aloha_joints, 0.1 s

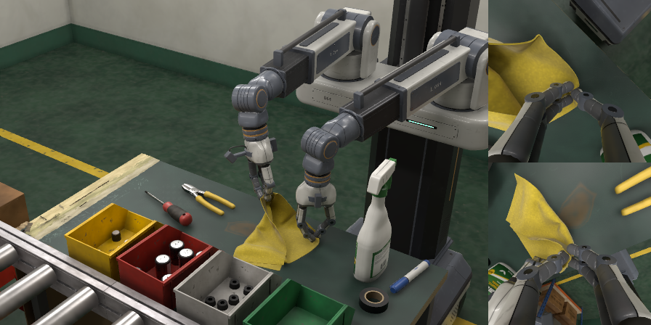R joints -3 89 102 12 -87 125, 578 -93 91, 3 21 -98, -54 -82 -19, 0, tips 0 -9 146, 12 4 147, -12 4 148. L joints -14 82 114 1 -81 -39, 566 37 18, 1 -1 -100, -60 80 -2, 0, tips 0 11 146, 12 -2 147, -12 -1 147. Torso joints 571. Camera 1744 676 990, -70 -50 -50, -58 82 0
[-0.248, 1.424, 0.114, 0.009, -1.406, -0.678, 0.00, 0.000, 0.011, 0.146, 0.012, -0.002, 0.147, -0.012, -0.001, 0.147, -0.051, 1.551, 0.102, 0.209, -1.516, 2.187, 0.00, 0.000, -0.009, 0.146, 0.012, 0.004, 0.147, -0.012, 0.004, 0.148, 0.571]

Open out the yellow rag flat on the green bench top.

[-0.248, 1.449, 0.111, 0.009, -1.431, -0.678, 0.00, 0.000, 0.000, 0.142, 0.012, 0.007, 0.144, -0.012, 0.007, 0.144, -0.051, 1.552, 0.102, 0.209, -1.516, 2.187, 0.00, 0.000, 0.003, 0.141, 0.012, -0.005, 0.143, -0.012, -0.007, 0.143, 0.571]
